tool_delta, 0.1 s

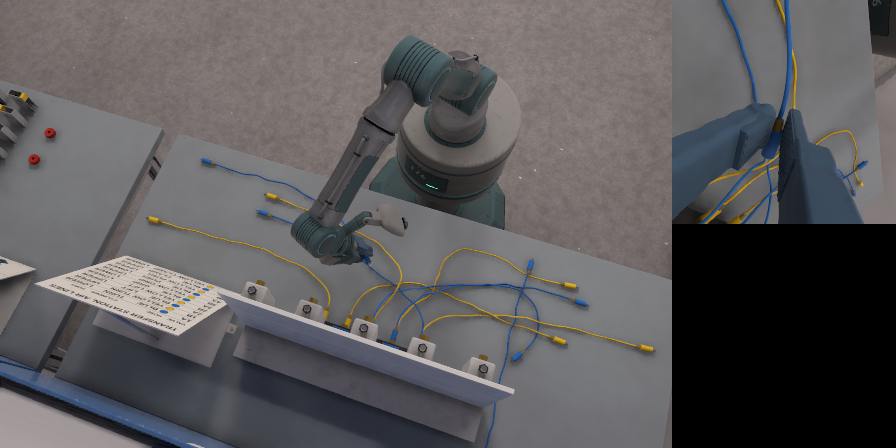R 7 1330 463, 42 90 16, 81 -44 38, 10. Base. Camera 1437, -4 93 37, 100 5 0

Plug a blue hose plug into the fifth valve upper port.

R490481485498490518496 B500500500
